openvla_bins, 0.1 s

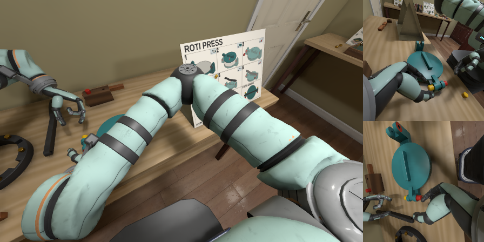R -266 85 343, -83 -36 43, 24 46 85, 19, tips 12 18 104, 13 62 105, 5 36 58. L -343 1 410, 17 99 0, -82 14 -55, 17, tips 12 -18 105, 13 -60 105, 5 -36 59. Base. Camera 439, 7 -61 -79

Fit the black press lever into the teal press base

128 128 128 128 128 128 68 129 127 128 128 128 128 128 128 128 124 130 129 136 135 138 59 128 128 128 128 128 128 128 128 129 128 128 128
